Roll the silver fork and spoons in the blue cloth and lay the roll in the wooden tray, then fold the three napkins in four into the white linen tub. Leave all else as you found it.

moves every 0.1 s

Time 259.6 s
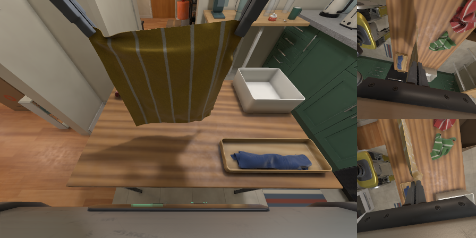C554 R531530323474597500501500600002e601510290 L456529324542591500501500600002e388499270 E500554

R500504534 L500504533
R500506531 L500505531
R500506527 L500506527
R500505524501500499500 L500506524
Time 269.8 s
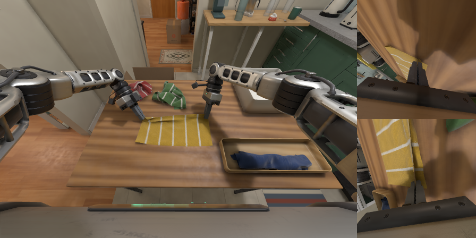C554 R534624337485585449492550586002e573555303 L458624335549571450529541586002e415550301 E500554

R501500500498499495500 L499500500498501491500
R500500500498499496500 L499500500498501491500
R501500499497500496500 L499499501498502492500
R501500499497500495500 L499499500498502492500
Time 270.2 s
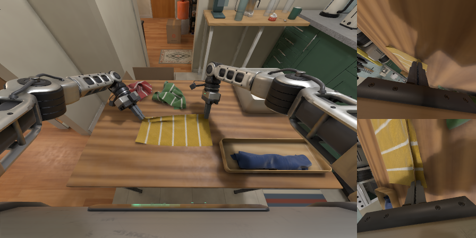C554 R535624337491584446495554584002e568555304 L457623335557563447536539585002e419555301 E500554

R500500500
hold
L500500500
L500500500500500500500
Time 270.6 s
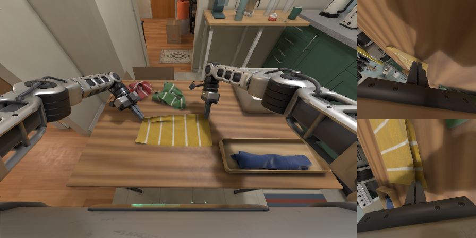C554 R534624337492583445496555584002e566555304 L457623335558561446538539584002e421557301 E500554

hold
hold
R501500500501500500506 L500500500501499500506
R501500500502500500512 L500500501501499500512
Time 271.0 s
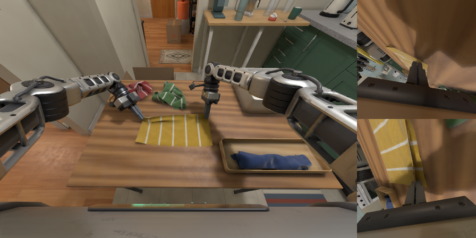C554 R535624337492584446496554584013e567555304 L457623335559561447537538585013e420557300 E500554

R500499500 L499499501501499501500
R499498500501500500506 L500498501501499501506
R500497501502500500500 L499497501502498501500
R500497501502500500500 L499497501502498501500e488498496
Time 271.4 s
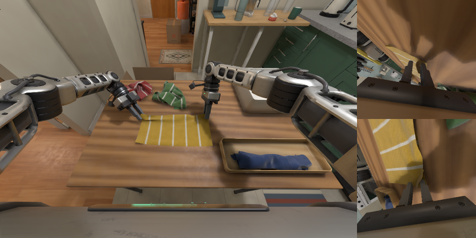C554 R535623337493585448496551586020e569554304 L457622335559563450535537586020e417555300 E500554

R501496503504501500500 L498497502503497502500e485498494
R500494505507501500500 L496496504505496503500
R501491506509501500500 L493493506506495504500
R502489507509500500500 L492491507506495504500
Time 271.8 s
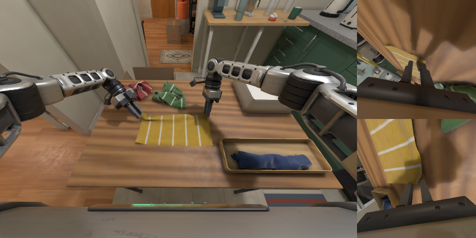C554 R535620339492590458497542591020e575551303 L455620337558569458528532591020e409552297 E500554

R502489507508500500500e515486498 L491491507506495504500
R501489505508502500500 L491491505506496503500
R500489503507506499500 L491491502508501503500
R498490500505511497500 L491490500509506503500
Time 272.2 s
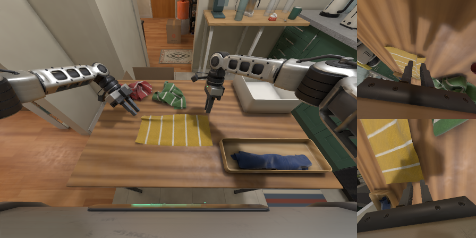C554 R535615341491595469503532595020e582546303 L451616339555576467525523594020e402547294 E500554

R496491498504513496500 L491490499510508503500
R495490496504513495500 L491490497510509503500
R493489495504513495500 L490489495511509503500
R492490494504513496500 L490489495511509502500
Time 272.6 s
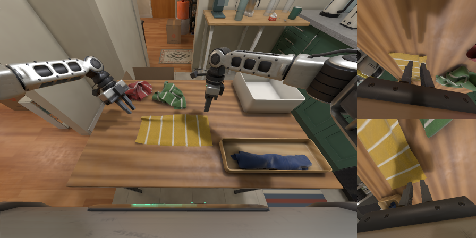C554 R532611339492597476524525594020e585543302 L447611338548583473536509593020e396541290 E500554

R490491493504513496500 L490489494510509502500
R490491493504513496500 L491489494510509503500
R489491492504513495500 L491489494510509503500
R489492491504513495500 L491489494510509503500
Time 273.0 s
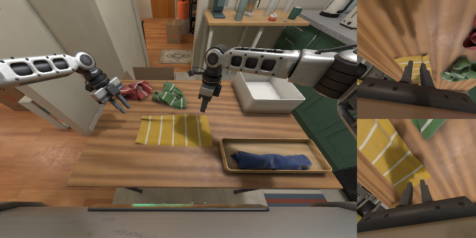C554 R528607336495599484543517589020e587540301 L443607335541589480549497587020e390537285 E500554

R488493492504513496500 L492490494510509503500
R488494492504514496500e497492502 L492491494510509503500
R488496492504514496500e495491503 L493492495510509503500
R488498493504513496504 L493493495510510503503
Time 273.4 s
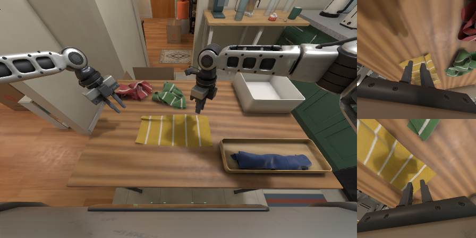C554 R523605332499600490561508579022e585537302 L439603333535593489560486578020e385534279 E500554

R488499493503513497500 L494493495508512503500
R488500493501514499500 L495493495505513504500
R488500494501515500500 L495494495504513505500
R487501494501515499506 L495495495503514505505
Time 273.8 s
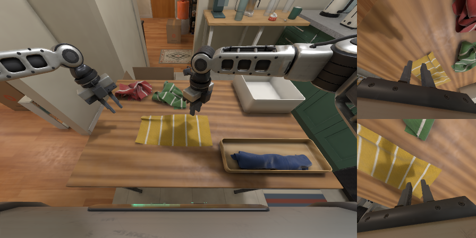C554 R517604330499600493577505564030e583537303 L437600330527596491575484564028e383532276 E500554

R486501493501514499500 L494495495503514505500e500492499
R486501493501514500503 L495495495504514505500
R486501493501514500500 L495494495504514505500
R485501493501514499503 L495495495503514505505
